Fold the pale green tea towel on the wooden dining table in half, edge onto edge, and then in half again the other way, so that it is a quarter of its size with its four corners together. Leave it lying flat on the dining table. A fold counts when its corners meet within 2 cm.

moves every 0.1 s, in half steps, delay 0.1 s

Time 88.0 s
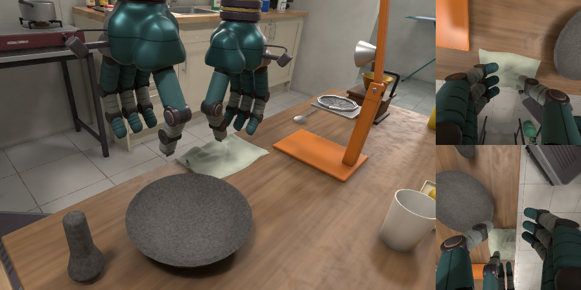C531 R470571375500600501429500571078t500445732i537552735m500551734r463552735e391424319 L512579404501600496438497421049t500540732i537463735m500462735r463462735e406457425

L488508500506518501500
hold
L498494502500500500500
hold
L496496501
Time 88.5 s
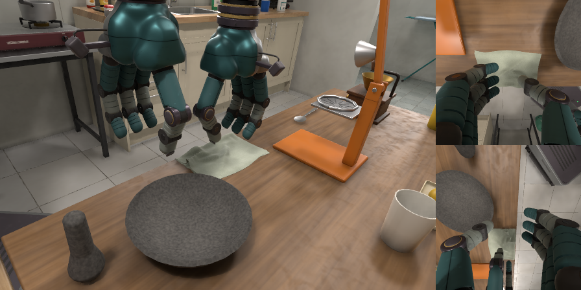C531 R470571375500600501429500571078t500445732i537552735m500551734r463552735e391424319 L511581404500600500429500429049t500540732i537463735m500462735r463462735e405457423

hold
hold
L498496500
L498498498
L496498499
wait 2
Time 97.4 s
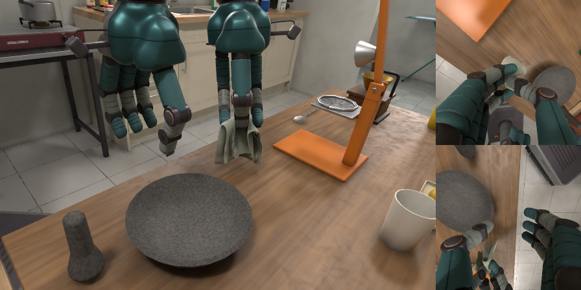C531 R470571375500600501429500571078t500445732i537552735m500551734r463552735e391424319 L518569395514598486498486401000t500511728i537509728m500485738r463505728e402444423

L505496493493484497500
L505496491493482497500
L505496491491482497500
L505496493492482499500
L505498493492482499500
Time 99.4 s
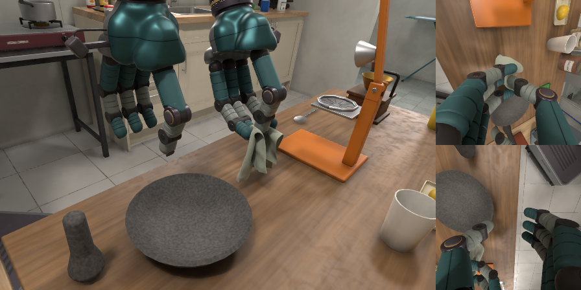C531 R470571375500600501429500571078t500445732i537552735m500551734r463552735e391424319 L525570388530590470557458429000t500511728i537509728m500484738r463505728e400439426

L498494500490484500500
hold
L498496500498498500500
L498498500
hold
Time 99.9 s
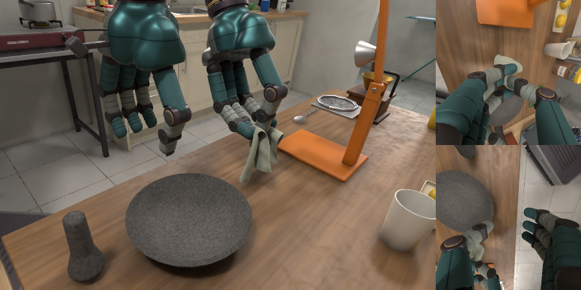C531 R470571375500600501429500571078t500445732i537552735m500551734r463552735e391424319 L526569387533589468563454437000t500511728i537509728m500484738r463505728e399437428

hold
hold
hold
hold
hold
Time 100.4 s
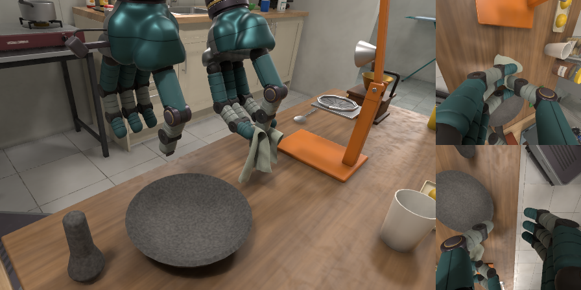C531 R470571375500600501429500571078t500445732i537552735m500551734r463552735e391424319 L525570387533589468563454437000t500511728i537509728m500484738r463505728e399437428

L493512507
L486528512
L479536520
L477532522
L474530526
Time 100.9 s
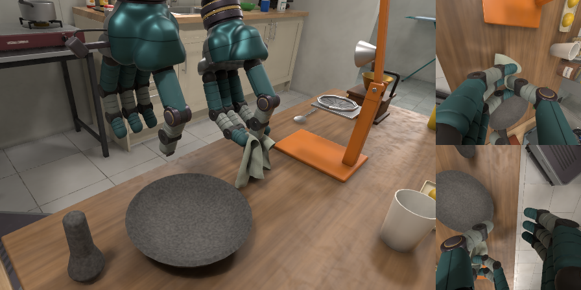C531 R470571375500600501429500571078t500445732i537552735m500551734r463552735e391424319 L523576390533589468563454437000t500511728i537509728m500484738r463505728e400438430

L470532527
L470534529
L470532529
L468530531
L468528529
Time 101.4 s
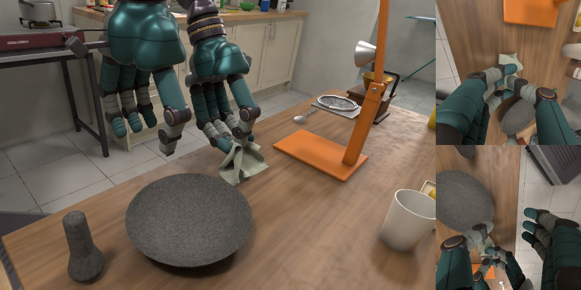C531 R470571375500600501429500571078t500445732i537552735m500551734r463552735e391424319 L515586398533589468562454437000t500510728i537509728m500484738r463505728e400437437

L468524529
L470518529
L472510529498500502500
L475508524
L484502513
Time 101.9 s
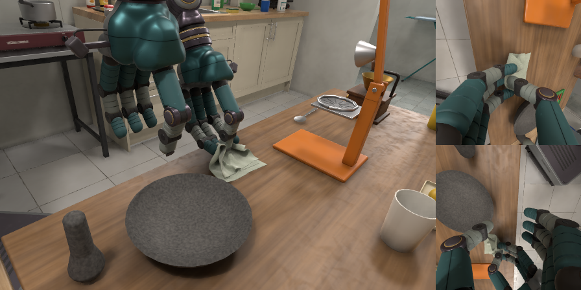C531 R470571375500600501429500571078t500445732i537552735m500551734r463552735e391424319 L508592405533589467563453438000t500510728i537509728m500484738r463505728e400436446

hold
hold
hold
L498498500
hold
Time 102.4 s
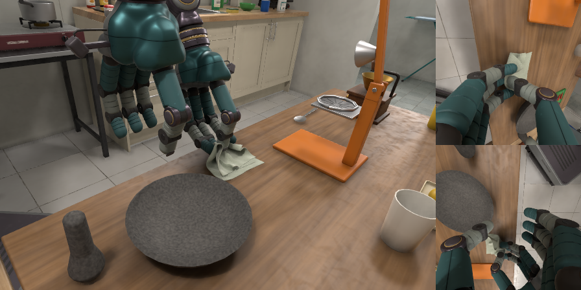C531 R470571375500600501429500571078t500445732i537552735m500551734r463552735e391424319 L506593406532589467563454437000t500510728i537509728m500484738r463505728e400436448

hold
L500496500
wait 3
Lt500486493i500498501m500524490r500498501
Lt500490496i500495503m500521492r500496503
Lt500495498i500493503m500519493r500494503
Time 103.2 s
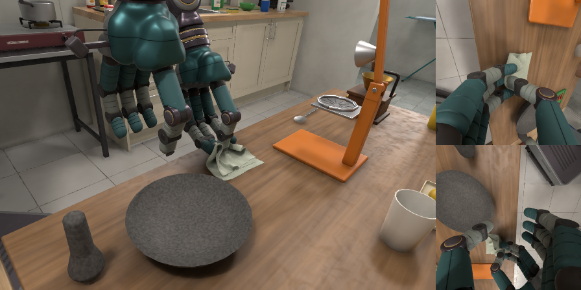C531 R470571375500600501429500571078t500445732i537552735m500551734r463552735e391424319 L507593406532589467563454437000t500511728i537509728m500484738r463505728e400436448

Lt500497499i500493503m500517493r500494503
Lt500498499i500495502m500516494r500495502
Lt500499500i500496502m500515494
Lt500499500r500497501
Lt500499500i500498501m500514495
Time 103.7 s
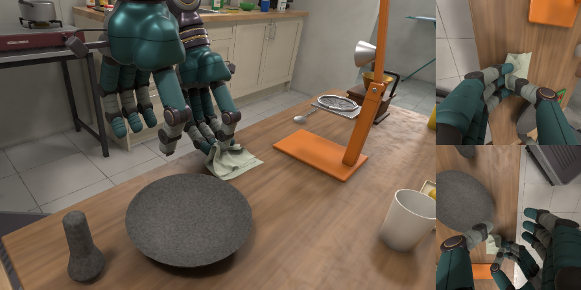C531 R470571375500600501429500571078t500445732i537552735m500551734r463552735e391424319 L507593406532589467563454437000t500513729i537501732m500486738r463498732e400436448

Lt500499500m500513495
Lt500499500
Lt500499500i500499501
Lt500499500r500499501
hold
Lt500499500i500499500
Lm500511495
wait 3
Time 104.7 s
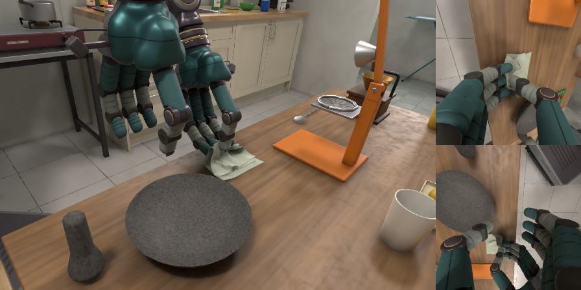C531 R470571375500600501429500571078t500445732i537552735m500551734r463552735e391424319 L507593406532589467563454437000t500515730i537498733m500487738r463495734e400436448

R505498491 L505478493
R513500482 L514460486
R516500475 L519448481
R517500477 L521450477502500500500
R515500479 L526452474
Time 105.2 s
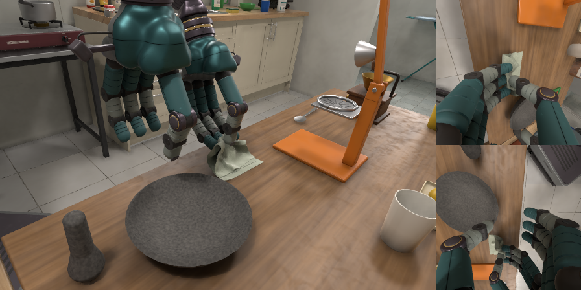C531 R473572371500600501429499571078t500445732i537552735m500551734r463552735e392426318 L510585403532589467563454438000t500515731i537498733m500488738r463495734e399434445

R515500477 L528454469
R515500477498500498500 L528456471
R517498477 L528456469
R517498479 L526458474
R517500479 L524464472
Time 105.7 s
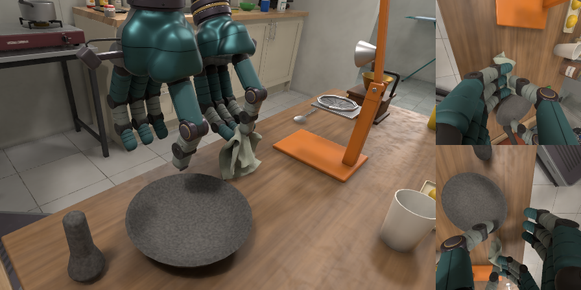C531 R478572364500600500429500571078t500445732i537552735m500551734r463552735e393429316 L518574395532589467563454437000t500515731i537498733m500488738r463495734e398432435

R517500479 L521472479
R513500480 L517478481
R508498489 L509486491
hold
R496496503
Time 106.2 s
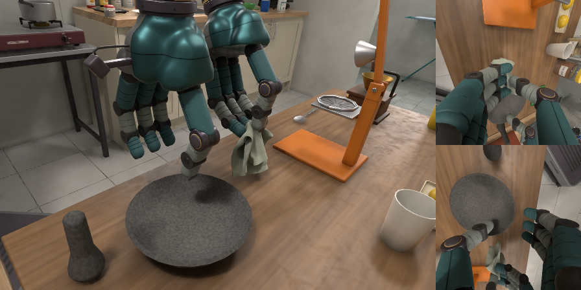C531 R482573360500600500429500571078t500445732i537552735m500551734r463552735e394432314 L523569390532589468563455437000t500515731i537498733m500488738r463495734e398434430

hold
hold
R498496500
hold
hold
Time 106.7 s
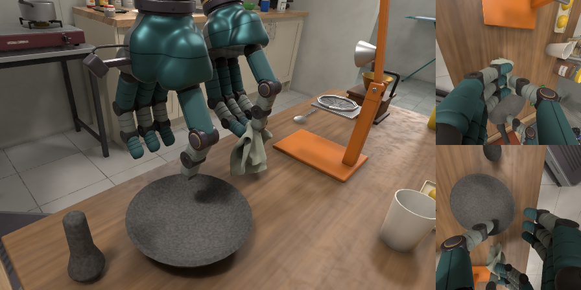C531 R482573360500600500429500571078t500445732i537552735m500551734r463552735e394431314 L523569391533589468563454437000t500515731i537498733m500488738r463495734e398433430

L493502505
L485512510
L482518515
L482520517
L484520517
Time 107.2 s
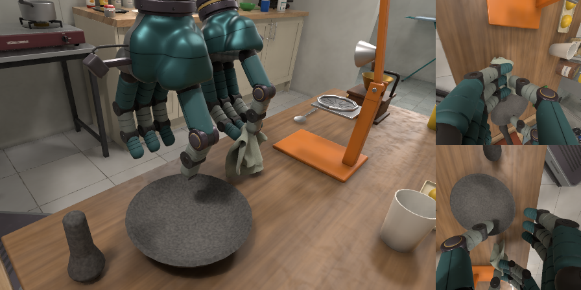C531 R482573360500600500429500571078t500445732i537552735m500551734r463552735e394431314 L520572393533589468563454437000t500515731i537498733m500488738r463495734e398433432

L482522515
L482526517
L480528517
L481530519
L479530520
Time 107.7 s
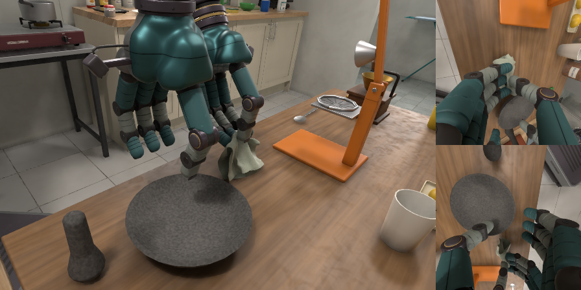C531 R482573360500600500429500571078t500445732i537552735m500551734r463552735e394431314 L517579397533589468563454437000t500515731i537498733m500488738r463495734e399434436

L477530522
L475528522
L477526522
L477526522
L478522518
